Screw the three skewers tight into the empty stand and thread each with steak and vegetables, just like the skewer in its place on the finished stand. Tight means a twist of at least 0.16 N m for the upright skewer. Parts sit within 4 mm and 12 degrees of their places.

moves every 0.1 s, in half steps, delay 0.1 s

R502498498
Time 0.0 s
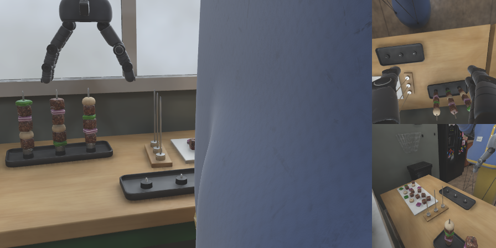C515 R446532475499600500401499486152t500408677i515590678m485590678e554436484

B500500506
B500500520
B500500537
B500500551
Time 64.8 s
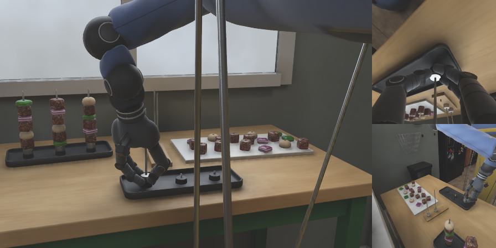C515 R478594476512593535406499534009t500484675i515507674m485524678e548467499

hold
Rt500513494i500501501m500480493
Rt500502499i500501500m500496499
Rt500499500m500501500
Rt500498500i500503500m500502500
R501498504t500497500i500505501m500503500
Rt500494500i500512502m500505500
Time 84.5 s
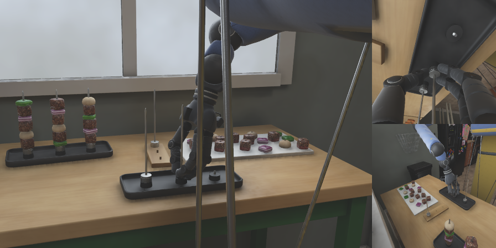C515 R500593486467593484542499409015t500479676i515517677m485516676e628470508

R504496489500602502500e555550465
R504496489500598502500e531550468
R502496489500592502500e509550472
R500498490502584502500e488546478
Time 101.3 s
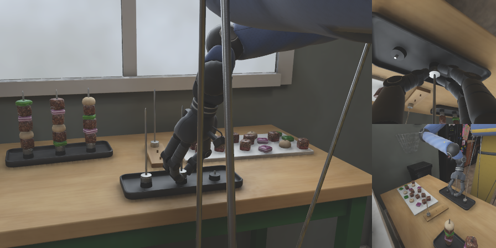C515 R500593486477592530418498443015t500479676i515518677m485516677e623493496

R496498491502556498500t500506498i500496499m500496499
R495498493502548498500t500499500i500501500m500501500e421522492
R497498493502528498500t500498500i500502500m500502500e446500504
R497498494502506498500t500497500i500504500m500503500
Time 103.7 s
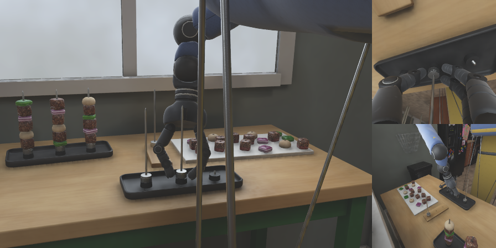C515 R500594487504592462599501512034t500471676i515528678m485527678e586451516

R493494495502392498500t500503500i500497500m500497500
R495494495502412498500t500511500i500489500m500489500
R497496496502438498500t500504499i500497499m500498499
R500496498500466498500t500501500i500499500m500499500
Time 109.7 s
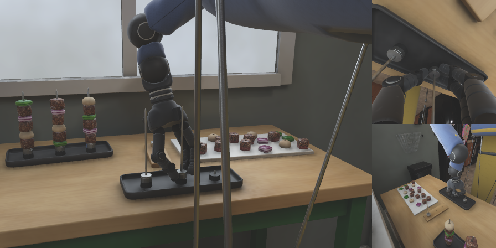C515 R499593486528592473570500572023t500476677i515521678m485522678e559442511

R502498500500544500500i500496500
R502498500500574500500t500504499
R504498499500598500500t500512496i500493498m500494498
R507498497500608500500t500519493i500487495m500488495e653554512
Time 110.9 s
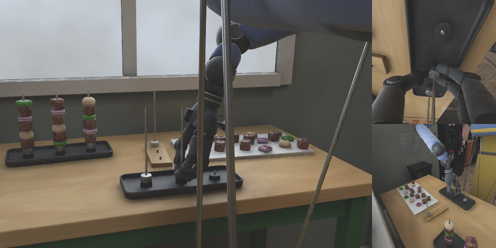C515 R500593486464593492520499402015t500478676i515516677m485516677e632473506

R500498488500598502500
R498498488502590502500e503548475
R498498490502582502500e484544481
R496498491502576502500e470546481
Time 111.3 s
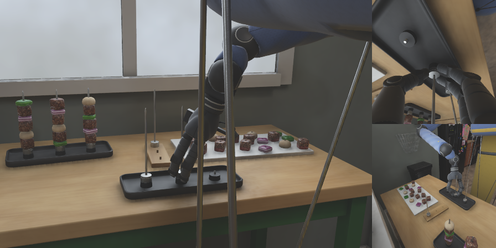C515 R500593486466593517453499412015t500478676i515516677m485517677e632484500

R497498493502570500500
R497498493502562500500
R497498493502560500500e447558469
R495498495502558498500t500515494i500489496m500489496e437560467
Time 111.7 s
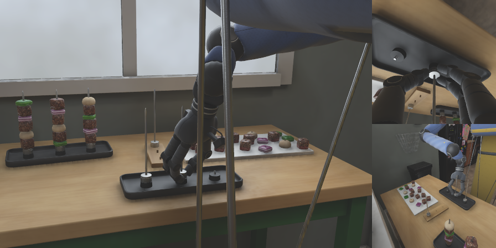C515 R500593485477593530417498444015t500479676i515517677m485517677e623495495

R495498495502554498500t500505499i500496499m500496499
R495498495504548497500t500499500i500501500m500501500e422520494
R495498497504530497500t500498500i500502500m500502500
R498498498502512498500t500497500i500504500m500503500
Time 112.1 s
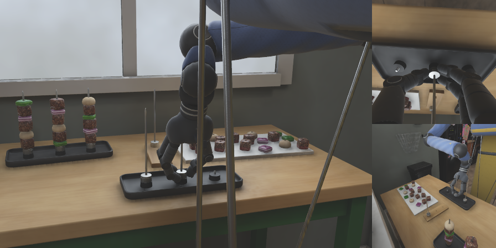C515 R500594485489593536403499474019t500477676i515518677m485519678e610500492

Rt500496500i500505500m500504500
Rt500494500i500510501m500508500
Rt500496500i500510501
R497498496502494500500i500506500e504484511
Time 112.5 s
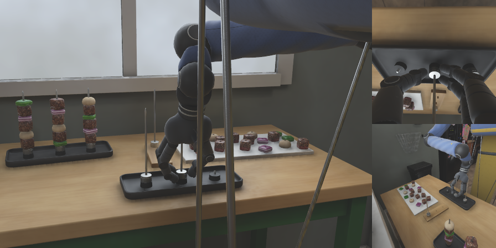C515 R500594485489593536403499474032t500471676i515526678m485526678e609501492

R499498496500474500500i500502500e533466522
R502496498500454500500
R504496499500444500500
R504496501500442500500
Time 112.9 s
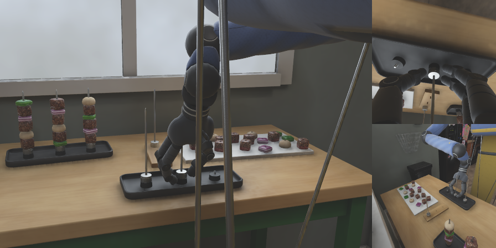C515 R500594485481592533415501448034t500471676i515528678m485528678e618494497

R504496499498442502500e571452519
R502496500498438502500
R500496502498432502500
R500496502498426502500
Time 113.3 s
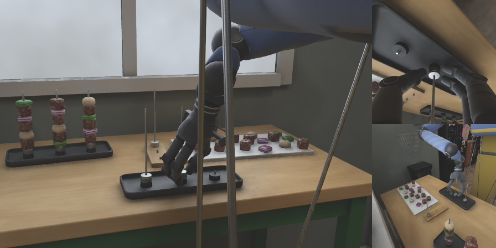C515 R500594485469593520447501415034t500471676i515528678m485528678e630484501

R500496502498420502500e536448518
R499496504498412502500
R497496505498406500500
R499498506498398500500
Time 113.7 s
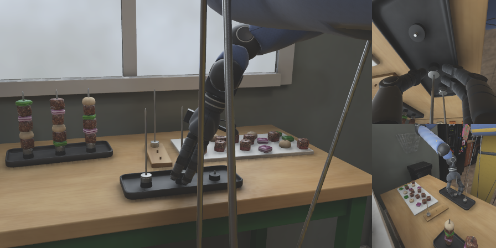C515 R500594486463593497509501400034t500471676i515528678m485528678e632473505

R497496505498392500500e443446535
R494496503498390500500
R494494503498390498500e389442535
R494494501498390498500
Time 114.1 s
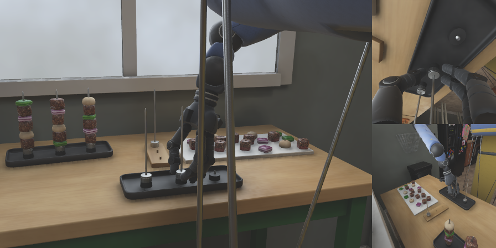C515 R500594486477593470579500439034t500471676i515528678m485528678e616462513

R490494500500390498500
R491496498500390498500e337438512
R491496498500390498500
R491496498500390498500
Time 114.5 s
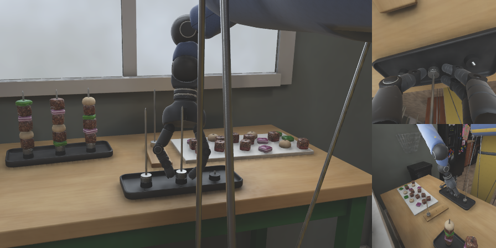C515 R500594486506592462599501516034t500471676i515528678m485528678e584449516

R493494495502394498500t500505500i500496500m500496500
R495494495502416498500t500511500i500489500m500489500
R495496495502444498500t500507500i500493500m500493500e423488478
R499498496t500504498i500497499m500497499e473512489
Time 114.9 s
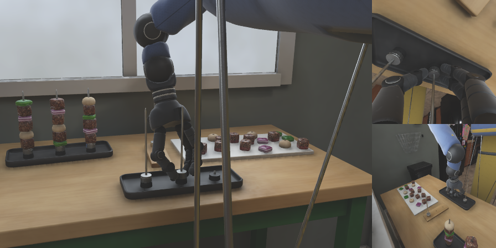C515 R499593486527593473571500571021t500477677i515521678m485521678e559441512

R502498500502500498500t500510495i500495497m500495497e506522497
R504498499500524498500t500518492i500489495m500490495
R504498499500548500500t500519492i500489496m500489496
R504498501500578500500t500520492i500488496m500490497
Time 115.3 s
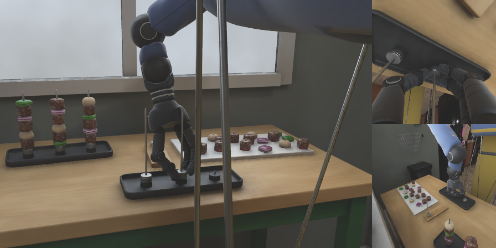C515 R499593486523592469581500559016t500478675i515518676m485517675e566446513

R506498501500600500500
R508498500500608500500m500490497
R510498498500610500500
R509498496500612502500
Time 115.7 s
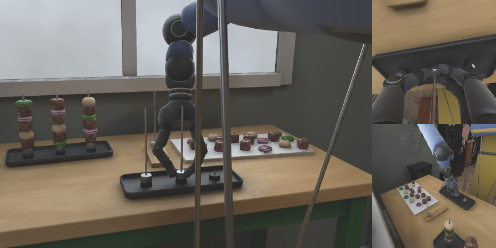C515 R499593486496593463599499486016t500479675i515518676m485517676e597457515

R509498492498612502500e652558478
R508498490498610502500
R506500491500612502500
R506498489500612502500
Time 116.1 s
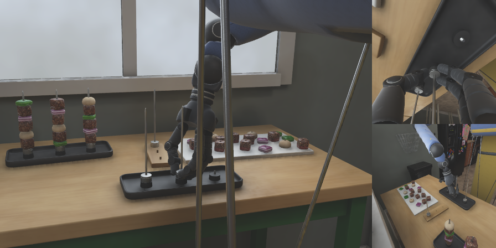C515 R500593486470593479556499417015t500479676i515517676m485517676e625469509

R504498487500610502500e574554460
R502500487500604502500e546550465
R500500488500598502500e522552467
R500500488500590502500e503552471
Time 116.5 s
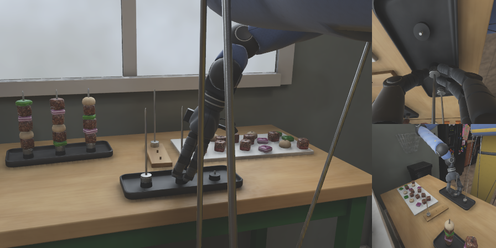C515 R500593486463593507481499402015t500479676i515517676m485517676e635480501

R498500490500582502500e483548477
R496500491500576500500
R496500491502568500500
R497500493502560500500
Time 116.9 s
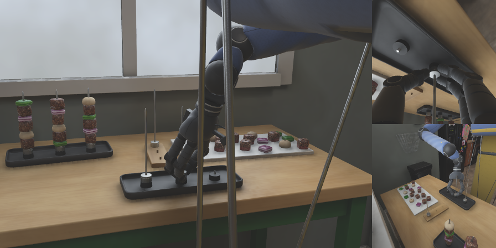C515 R500593486472592525431499427015t500479675i515518676m485517676e629490497

R495500493502556500500e438526493
R495500493502554498500t500516494i500491497m500491497e426522496
R495498495500554498500t500507498i500496499m500496499e426530487
R495498495500552498500t500499500i500501500m500501500e421520492
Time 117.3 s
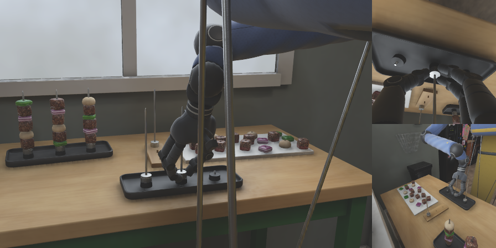C515 R500593485485593534407498465016t500479676i515518676m485518676e616497495

R495500495502532498500t500498500i500502500m500502500e438496507
R495500497502508498500t500497500i500503500m500503500e470482516
R499498496502482498500t500497500i500504500m500504500
R502498498500462500500t500497500
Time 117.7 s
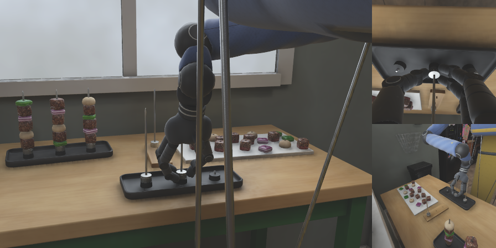C515 R500594485487593536406500467022t500476676i515521676m485521677e610494497

R502498500500452500500i500503500e576480506
R502496500500446500500t500498500i500503501m500503501
R502496500500442502500t500498500i500504501m500503501
R500496500498440502500i500504501m500504501
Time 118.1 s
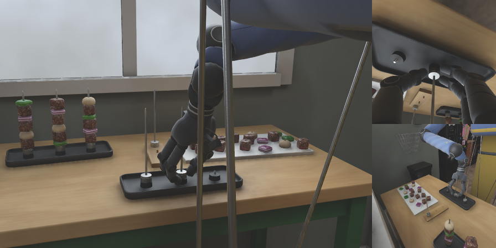C515 R500594485475593529425501433029t500473676i515524677m485524677e623489499

R500496500498434502500t500498500i500503501
R501494504498426502500e552448519
R503496504498422502500
R501496504498416502500
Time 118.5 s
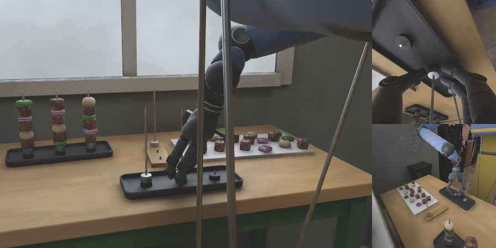C515 R500594485465593512470501405033t500471676i515527678m485527678e632479503

R499496504498408502500e504448524
R499496504498400500500
R497496505498394500500
R494496503498390500500e423446535
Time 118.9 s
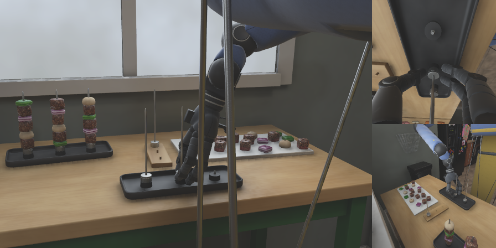C515 R500594486466593485542500409033t500471676i515527678m485527678e628468509

R493494505498390500500
R493494503498390498500e372440532
R492496500498390498500e350440524
R490494500500390498500e342438513
